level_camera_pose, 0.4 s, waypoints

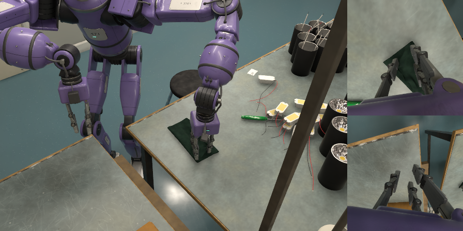R -315 806 817, 6 97 -25, 97 0 24, 30. L 110 937 830, 0 100 0, -99 0 -15, 40. Camera 965, 0 68 73, 100 0 0
R421701454506597475597500524030 L528734458500600500401500485040

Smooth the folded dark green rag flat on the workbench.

R421702454507596474597499525029 L528735458500600500401500487065
